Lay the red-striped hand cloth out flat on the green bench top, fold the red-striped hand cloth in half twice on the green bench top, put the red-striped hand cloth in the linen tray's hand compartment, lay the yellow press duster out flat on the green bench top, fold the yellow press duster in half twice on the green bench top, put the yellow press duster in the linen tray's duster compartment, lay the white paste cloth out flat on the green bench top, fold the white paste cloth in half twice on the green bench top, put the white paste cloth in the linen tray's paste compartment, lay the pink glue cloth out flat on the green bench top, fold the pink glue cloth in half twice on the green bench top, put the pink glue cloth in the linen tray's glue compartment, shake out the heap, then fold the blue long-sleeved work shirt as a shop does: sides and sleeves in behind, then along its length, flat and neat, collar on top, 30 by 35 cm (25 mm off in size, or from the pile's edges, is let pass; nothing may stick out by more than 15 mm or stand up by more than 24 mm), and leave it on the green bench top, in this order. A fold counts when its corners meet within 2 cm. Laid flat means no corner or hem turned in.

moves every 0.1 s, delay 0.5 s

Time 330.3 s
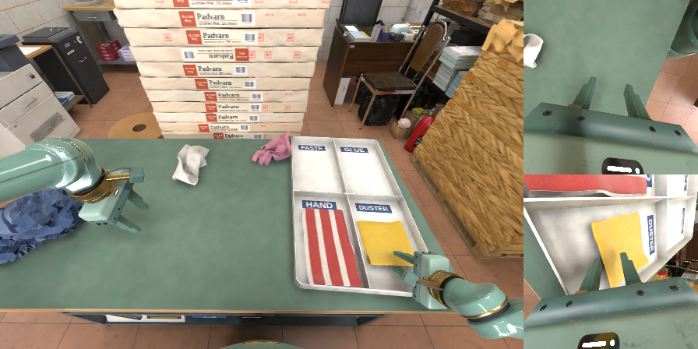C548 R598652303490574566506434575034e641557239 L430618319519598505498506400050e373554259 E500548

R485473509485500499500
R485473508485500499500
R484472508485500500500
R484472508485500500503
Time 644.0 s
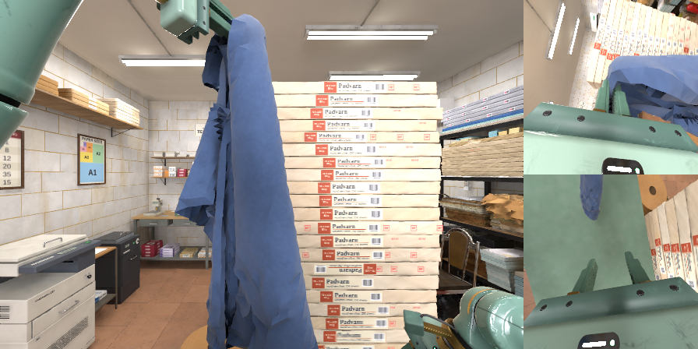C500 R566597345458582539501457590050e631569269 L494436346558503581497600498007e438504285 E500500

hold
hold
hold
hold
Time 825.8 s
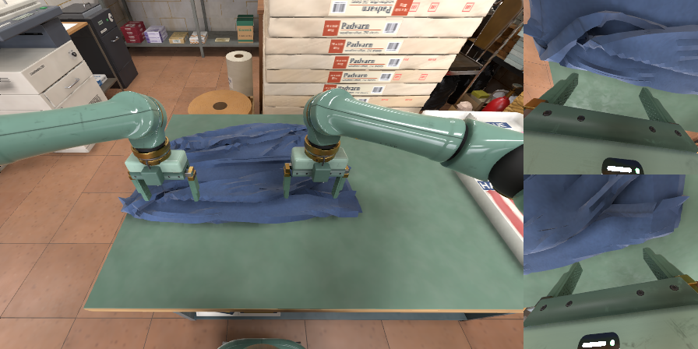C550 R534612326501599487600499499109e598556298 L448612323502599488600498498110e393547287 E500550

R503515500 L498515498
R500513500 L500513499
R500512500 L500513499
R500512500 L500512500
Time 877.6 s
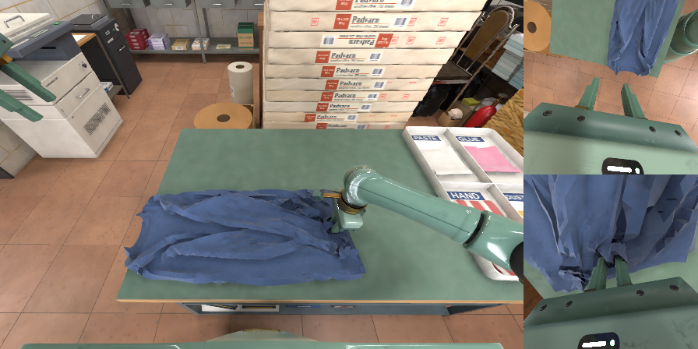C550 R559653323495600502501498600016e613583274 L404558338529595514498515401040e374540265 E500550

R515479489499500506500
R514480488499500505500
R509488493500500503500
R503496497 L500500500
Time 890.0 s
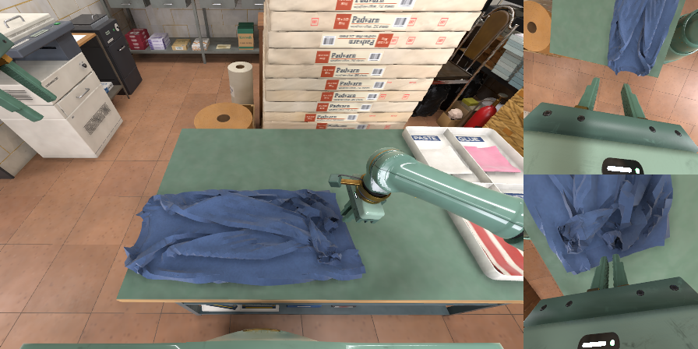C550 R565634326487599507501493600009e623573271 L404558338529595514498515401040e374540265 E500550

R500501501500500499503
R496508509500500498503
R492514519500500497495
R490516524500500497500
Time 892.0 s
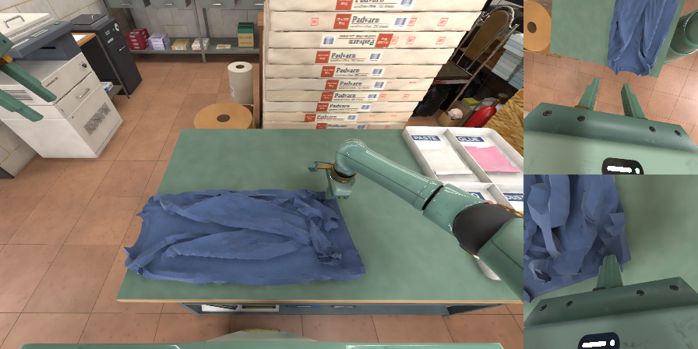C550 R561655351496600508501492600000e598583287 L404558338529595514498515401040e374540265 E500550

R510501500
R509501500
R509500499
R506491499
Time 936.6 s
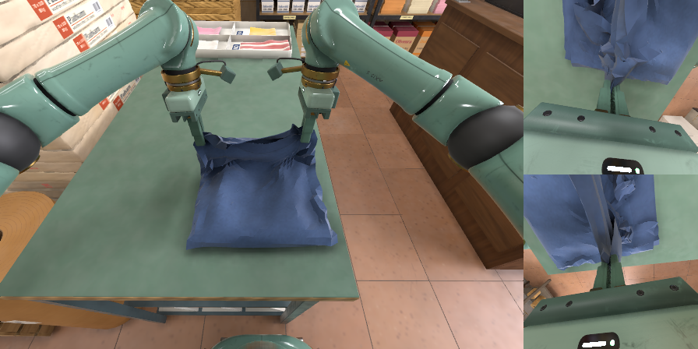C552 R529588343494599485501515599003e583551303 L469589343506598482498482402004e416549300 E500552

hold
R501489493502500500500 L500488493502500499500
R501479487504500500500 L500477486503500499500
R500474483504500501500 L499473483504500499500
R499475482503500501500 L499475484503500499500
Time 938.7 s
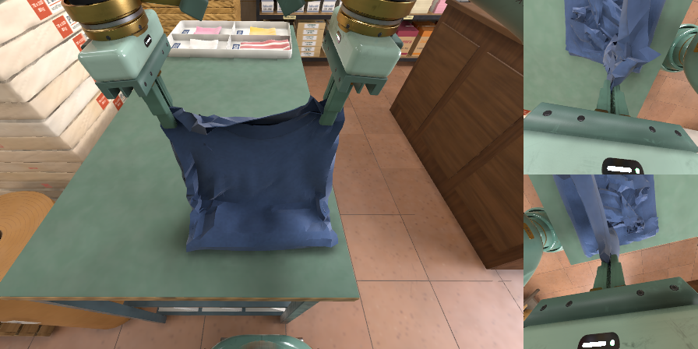C552 R529553317491599507501493600003e599528297 L470554318510599503498503400004e401526291 E500552

R500492482 L500491483501500500500
R501492483501500500500e502492496 L499492483
R501492482501500500500 L499493483502500500500e499494496
R500493484502500500500 L499493484
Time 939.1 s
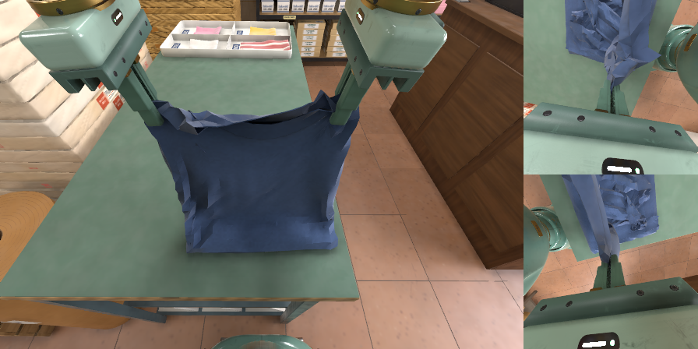C552 R529545306491599512501488599003e601517294 L470545308510599508499508400004e399517288 E500552

R500495490 L499496490
hold
hold
hold
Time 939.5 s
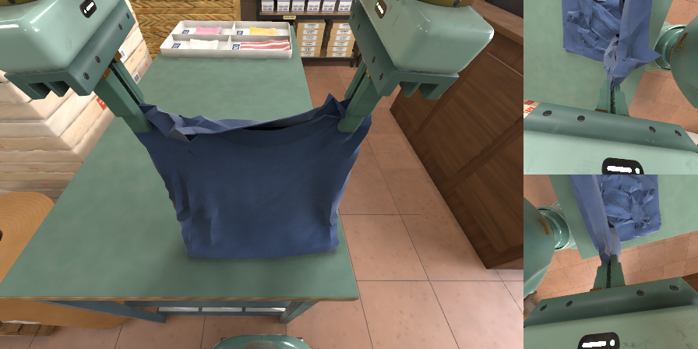C552 R529542300491599514501486599003e602515292 L470543302510599510499510400004e397514286 E500552

hold
hold
hold
hold
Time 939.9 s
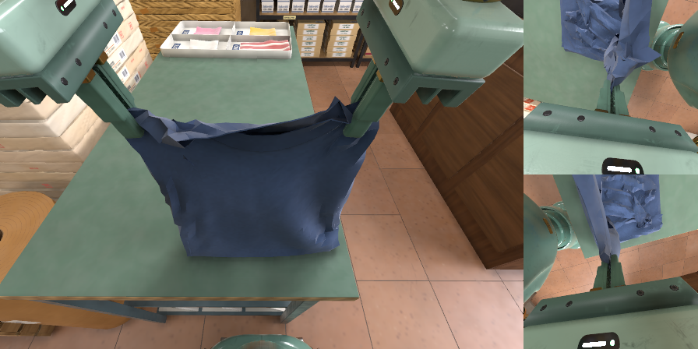C552 R529541296491598515501485599003e603512291 L469541298510599511499511401004e397513284 E500552

hold
hold
hold
hold
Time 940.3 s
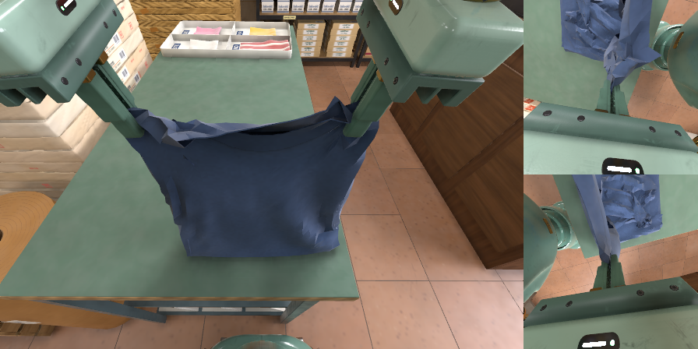C552 R529541296491598515501485599003e603512291 L469541298510599511499511401004e397513284 E500552

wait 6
R500505506499500500500 L500505505
R500510513498500500500 L500510511499500500500
R501513516498500500500 L500513515497500500500
R501512516498500500500 L500512515
R501512514498500500500 L500512514498500500500
R500512514498500500500 L499512514498500500500
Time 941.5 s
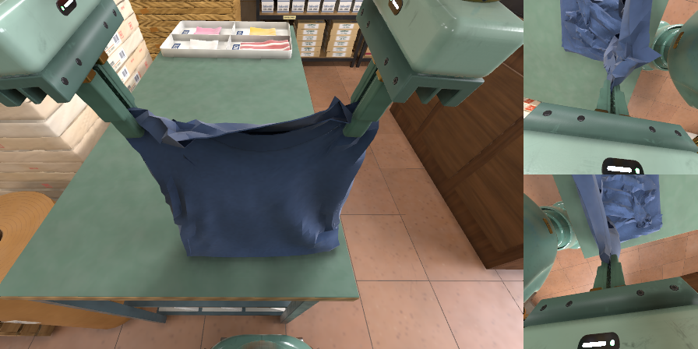C552 R529541297491598515501485599003e603512291 L469541299510599511499511401004e397513284 E500552

R500512515 L500512514498500500500
R500512516498500499500 L500512515498500500500
R500512515e495515506 L500511514498500500500
R500512515498500500500 L500511514498500500500
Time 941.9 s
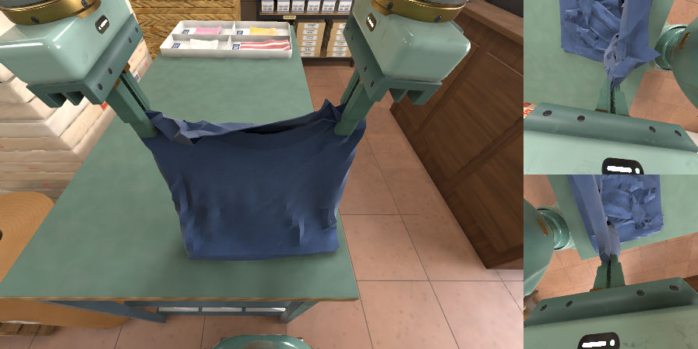C552 R529546303491599511501489599003e602517293 L470547305510599507499508400004e397517287 E500552

R499515514498500500500 L500514514498500501500
R500516514498500500500 L499517514498500501500
R500517514497500500500 L499517514497500501500
R499517514497500499500 L500516514497500500500e506517506
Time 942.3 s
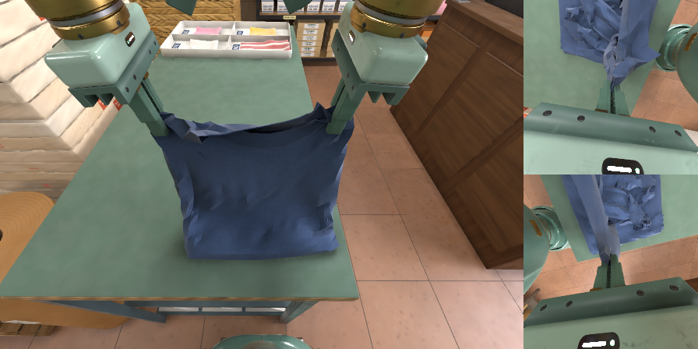C552 R529552310491599507501493600003e601523295 L470552311510599503499504400004e399522289 E500552

R499517514497500499500 L500517514497500500500
R500517515497500499500 L500517513497500501500
R501517515497500500500 L500517513497500501500
R501516515498500500500 L500517513498500500500
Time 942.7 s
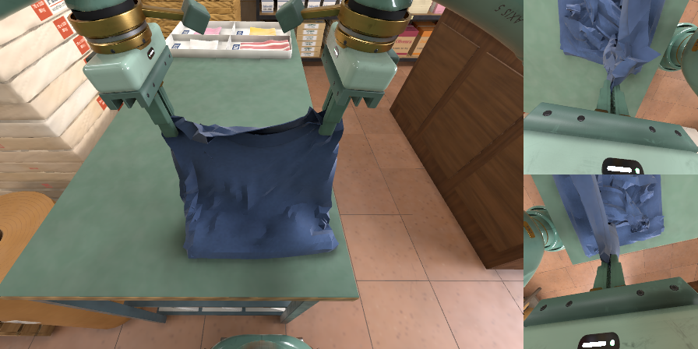C552 R529559317491600503501497600003e599531298 L469560319509600499499499400004e401529292 E500552

R501516514498500499500 L500517513497500500500
R501516514497500499500 L500517513497500501500
R501517514497500499500e491515503 L500517513497500501500
R501517513497500499500 L501517512497500501500
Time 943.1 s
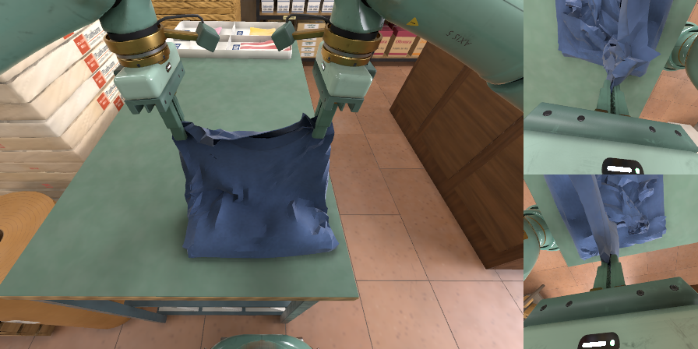C552 R529567324492600497501503600003e596537300 L469568325509599494498494400004e404535295 E500552

R500517513497500499500 L500516511497500501500
R499518513497500499500 L500516510497500501500
R500518512497500499500 L500516510497500501500
R500517512498500499500 L500517511497500501500
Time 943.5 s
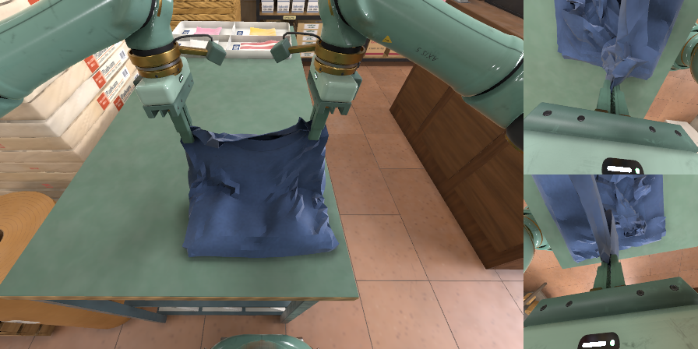C552 R529573330493600493501507600003e594541300 L470575330508599490498490401004e406539296 E500552

R501516513498500499500 L500517511498500501500
R500517513497500499500 L500517510498500501500
R500517513497500499500 L500517510497500501500e512513504
R501516512497500499500 L500516510497500501500
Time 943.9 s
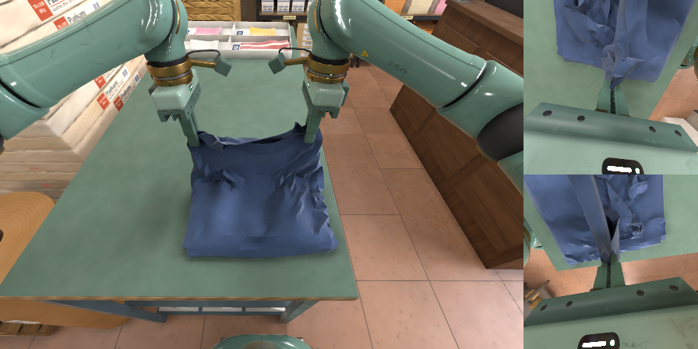C552 R529581336494599488501512599003e589546302 L470582335507599485499485401004e410544298 E500552

R501510507 L500510506
hold
hold
hold
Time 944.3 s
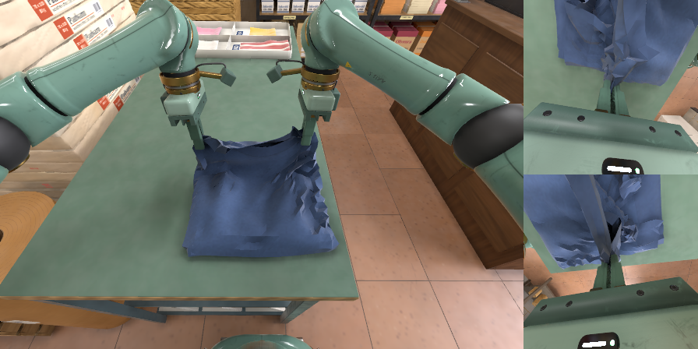C552 R529589341495599484501516599003e584550303 L470589340506598481499481402004e414548299 E500552

hold
hold
hold
R500500504 L500500502499501501500
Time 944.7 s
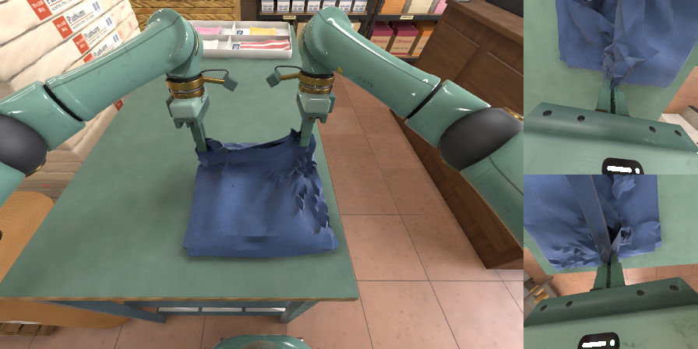C552 R529592344496598482501518598003e581552303 L470593342505598479499479402004e417551300 E500552

R501501508499500499500 L501502506498501501500
R501502510498500499500 L501503507498500501500
R501502510 L501502507499500501500
R501502510499499499500 L501502507499500501500
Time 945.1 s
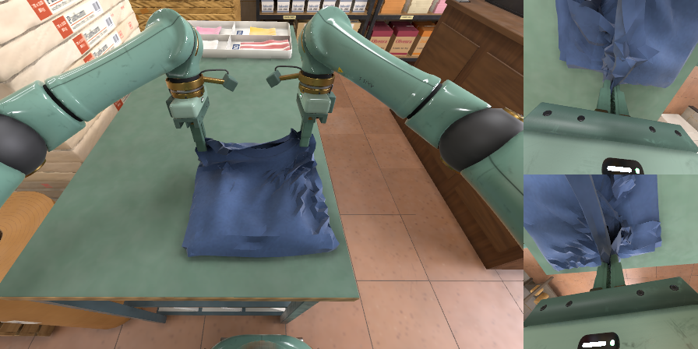C552 R529592344496598482501518598003e581552303 L470593342505598479499479402004e417551300 E500552

R501502510499499498500 L500503507498500501500
R500504508499500499500 L500505507
R500506506499500499500 L500506506499500501500
R501507505499500499500 L500506504499500501500
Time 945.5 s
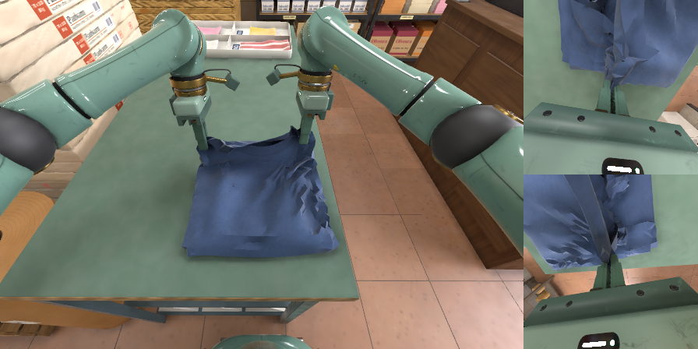C552 R529593348496598480501520598003e576552304 L470594345504597476498476403004e421551301 E500552

R500507505499500499500 L499507504498500501500
R500507506498500499500 L499507504498501501500
R500507505 L501506504
R501504503 L501503502
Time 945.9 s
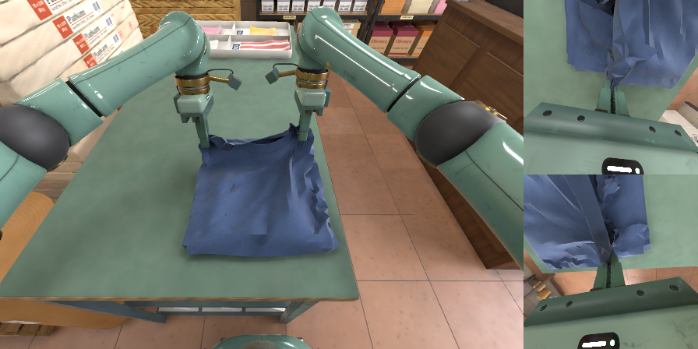C552 R530595352498597478501522597003e570551305 L470596348503596474499474403004e425551302 E500552

R501501500500500499500
hold
hold
R500500500 L499500500
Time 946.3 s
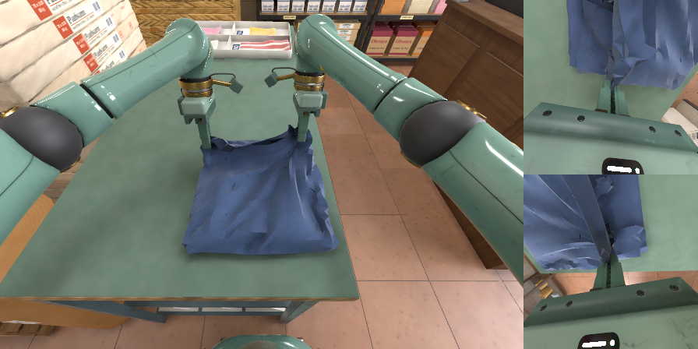C552 R530598354499597475501525597003e564551305 L470599350501596472498472404004e429552303 E500552

hold
hold
L500499499
hold
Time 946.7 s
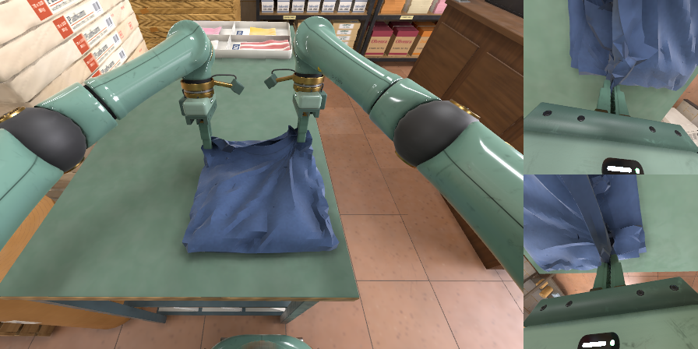C552 R530599354499597475501525597003e564551305 L471600350501596472498472404004e429552303 E500552

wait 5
R500502500 L500503502498500500500
R501504500499500500500 L500506504497500500500
R501505500498500500500 L500507505497500501500
R500505500 L500507505497500501500
R500505500499500500500 L500507504497500500500
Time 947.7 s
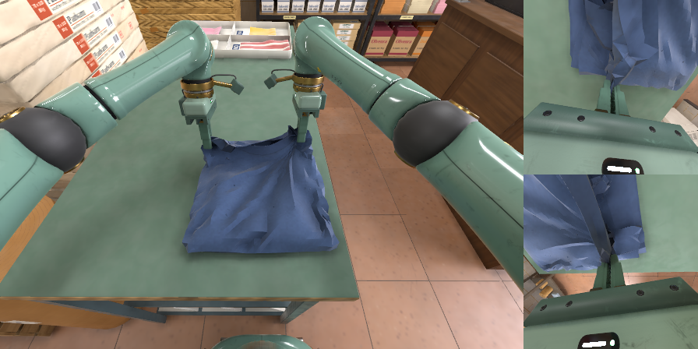C552 R530599355499597475501525597003e563551305 L470600350501596472498472404004e429552303 E500552

R500505500499500500500 L500507504497500500500
R499506501499500500500 L499508503497500500500
R500508501499500499500 L499509502
R500509501499500499500 L499509502498500501500
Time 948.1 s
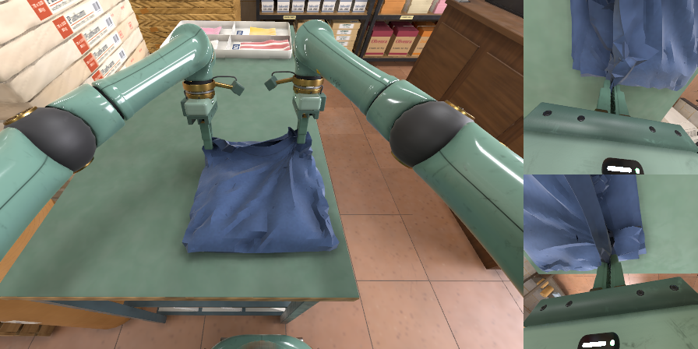C552 R530600355499596473501527596003e561551305 L470602352501595469499469405004e433552304 E500552

R500509501499500500500 L500509501
R500506501
R500502500 L500502500499500500500
hold
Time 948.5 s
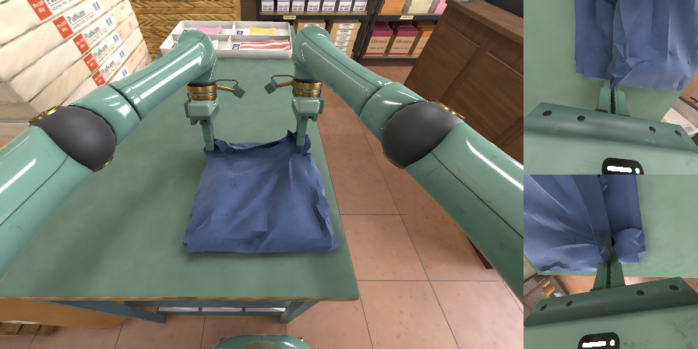C552 R529603355499596471501529596003e556551304 L470606354502593463499463407004e441553304 E500552

hold
hold
hold
hold
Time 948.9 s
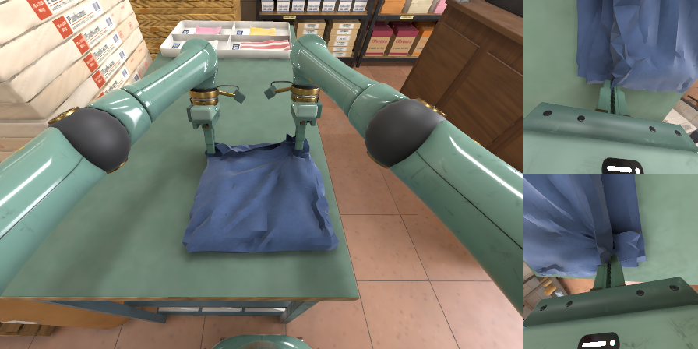C552 R529607356499595470501530595003e552550304 L470609354501593462499462407004e445553304 E500552

R501499501501500499514 L500499501501500500514
R501498502502500499511 L500499502502500500511
R500498502502500500500 L500499502502500500500
R500499502502500500508 L500499502502500500507
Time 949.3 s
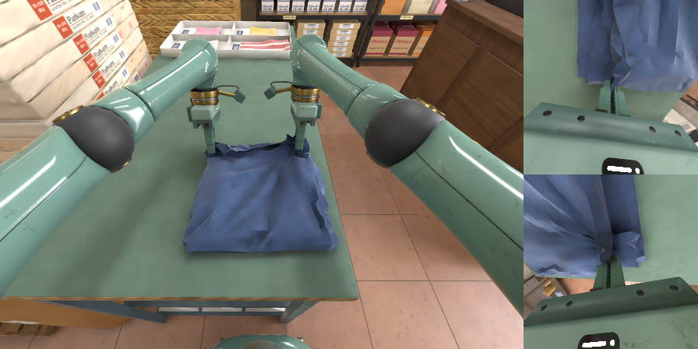C552 R529607356499595470501530595003e552550304 L470609354501592461499461408004e447553304 E500552

R499499502503500500500 L500498503
R499499503503500500504 L500498504502500500500
R501499505503500500500 L501498506503501500500
R500498508504500500500 L500499509505500500503
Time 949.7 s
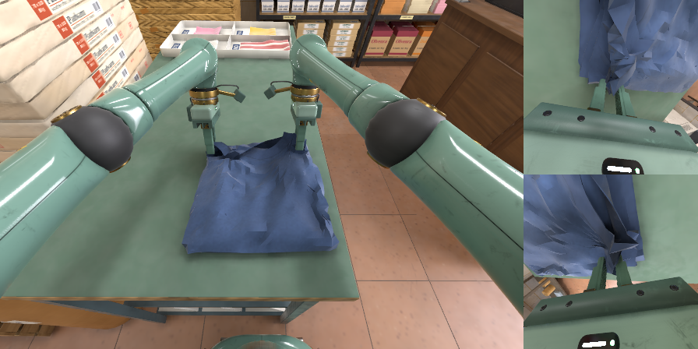C552 R530606356500596471501529596014e553550304 L470609355501593463499463407015e446553304 E500552

R499498509505499500500 L500500510506500500500
R500499510505499500500 L499500510506500500500
R500499510505500500500 L500499510506500500500
R500498509505500500505 L500498509506500500500
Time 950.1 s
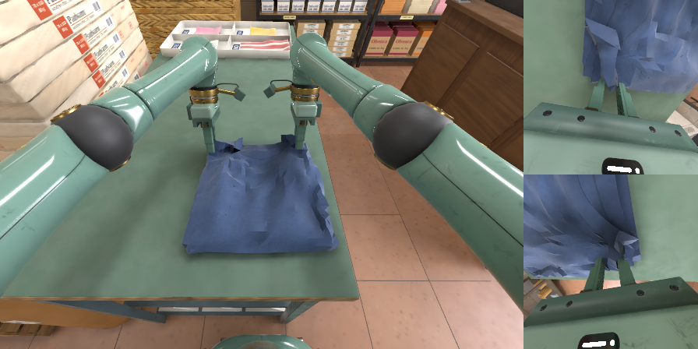C552 R529606358500597475501525597023e555551304 L470609357501594465499465406022e446552305 E500552

R500492506505500500500 L500491506505500500500
R500486502505500500500 L500485503505500500504
R501484500504500500497 L500481502505500500500
R500484500504500500500 L500481501504500500497
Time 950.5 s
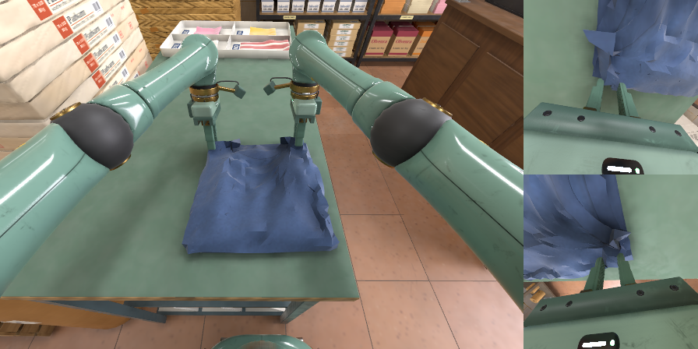C552 R530606361500598481500519598023e554549304 L470609361501596472499472404025e447552305 E500552

R500483501504501500500 L499481502504500500500
R500482500503500501494 L500481501505500500494
R501478492503500501500 L502477494504500499500
R501473484503500501493 L504474486503500499493
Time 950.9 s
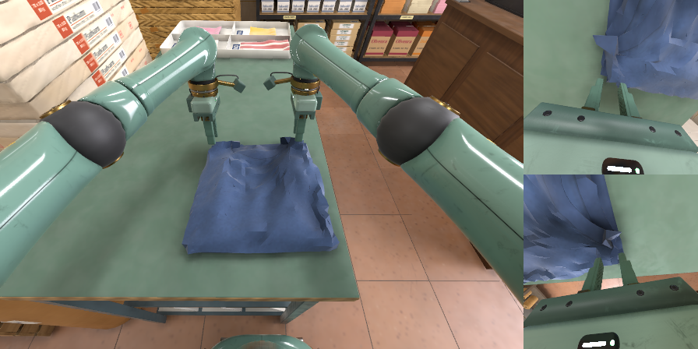C552 R530602364500599489500511599028e560550305 L470604364501598480499481402029e441551305 E500552

R502472479502500501500 L505473481503500499500
R502473478501500501496 L505473480503500499495
R501475478501500501500 L504473481503500498500
R501474479502500502493 L505473481503500498494
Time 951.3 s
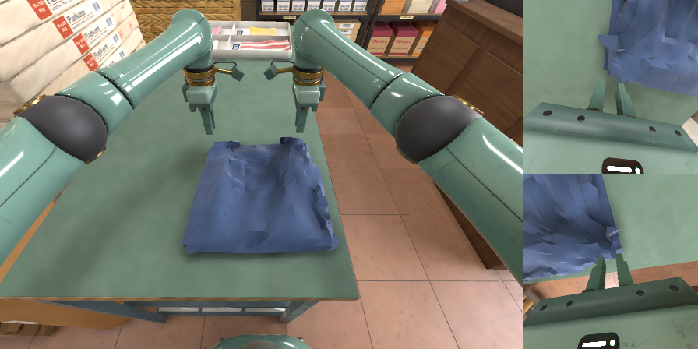C552 R530595364499600494501506600019e567549305 L470596364501599487499487401020e435548305 E500552

R501474479 L505473481503500499500
R501476480501500501500 L504475482502500499500
R500485488 L502484488501500499500
R500494495
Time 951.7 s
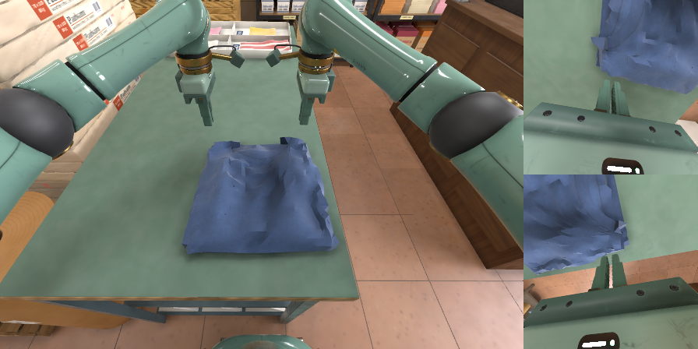C552 R530585357498600498501502600007e576547305 L472586358502600492498492400006e427545304 E500552

hold
hold
hold
hold
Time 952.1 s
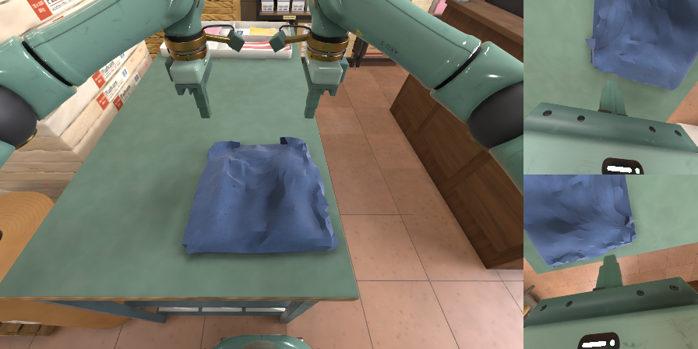C552 R531574348497600501501499600000e585541303 L474575351504600497498497400000e420539302 E500552

hold
R500499499
hold
hold
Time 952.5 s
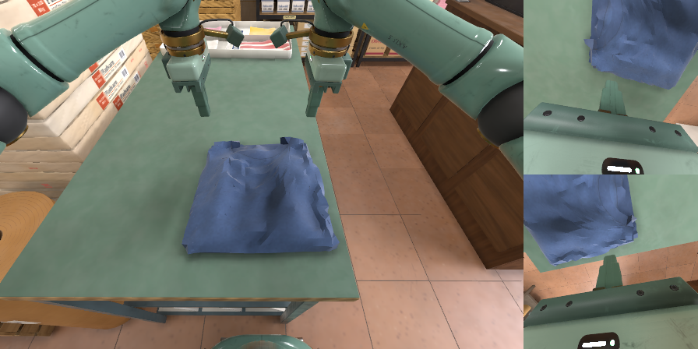C552 R531573347496600501501499600000e586540303 L474574349505600497498497400000e420538302 E500552

hold
R506506483500500499514 L495506484500500501514
R512513467500500498515e528511490 L489514467500500502515
R515516459500500498500 L486517459500500502500
R515517460500500498508 L486518459500500502508
R515518460499500498500 L486518459499500503500
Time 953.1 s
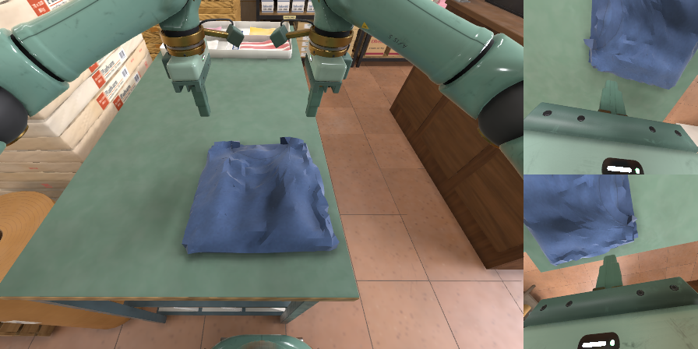C552 R531573347496600501501499600000e586540303 L474574350505600497498497400000e420538302 E500552

R515518460499500497507 L486518458499500503507e476510485
R515517459499500497500 L485517459499500502500
R515517459499500498508 L485516461499500502508
R516518460499500498500e521510485 L485516461499500503500
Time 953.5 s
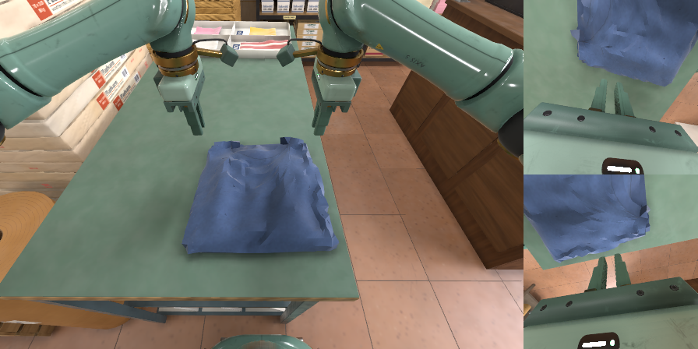C552 R535577337498600502501498600015e595543300 L470578339503600498498498400015e411541298 E500552

R516518460499500497507 L485517461499500503507
R516518459499500497500 L485517461499500503500
R515516461499500498500 L487515463
R510511475 L492510475
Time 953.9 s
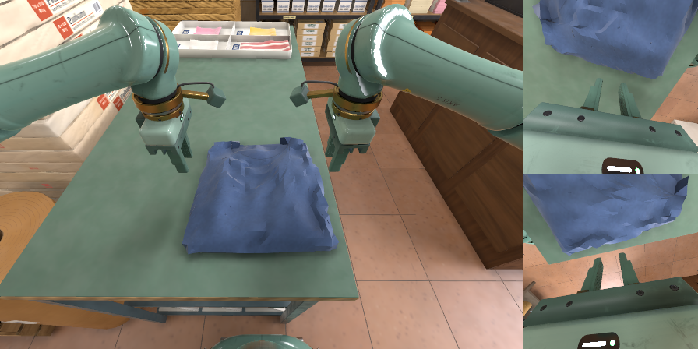C552 R542586318502600502501498600038e609547292 L464587320499600498499498400038e398545290 E500552

R504504491499500499500 L497504490499500501500
hold
hold
hold
